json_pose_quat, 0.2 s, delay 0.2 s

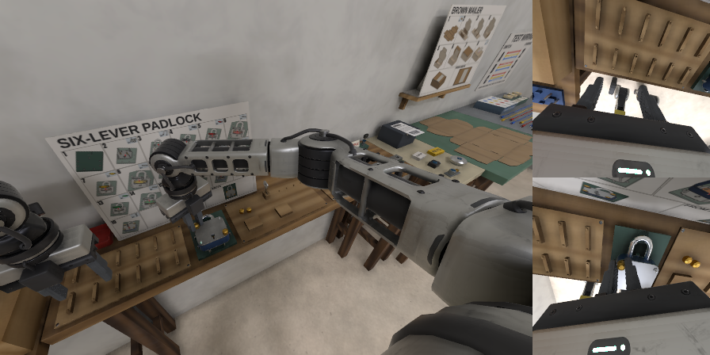R 495 -5 55, 0 0 -100, 45 -89 0, 14. L 412 207 92, 0 0 -100, 6 -100 0, 61. Base. Camera 117 -36 488, 70 -32 -64, -42 -91 0
{"right": {"position": [0.495, -0.005, 0.055], "rotation": [0.000, 0.973, 0.230, 0.000], "gripper": 0.014}, "left": {"position": [0.412, 0.207, 0.092], "rotation": [0.001, -1.000, -0.030, 0.001], "gripper": 0.061}, "base": [0.000, 0.000, 0.000]}

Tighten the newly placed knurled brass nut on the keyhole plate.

{"right": {"rotation": [0.000, 0.969, -0.246, 0.000], "gripper": 0.007}}
